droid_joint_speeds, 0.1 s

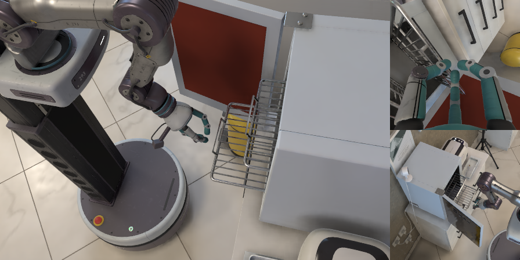R joints 3 74 135 -69 -124, 418 -18 151, 64 -4 -77, -39 85 -36, 11, tips 0 -14 122, 10 6 121, -10 6 121. Torso joints 780. Camera 577 -410 890, -22 47 -86, 96 25 -10

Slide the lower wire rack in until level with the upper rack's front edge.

[0.00, -0.03, -0.35, 0.38, 0.00, 0.85, 0.000, 0.000, 0.000, 0.000, 0.000, 0.000, 0.000, 0.000, 0.000, 0.000]
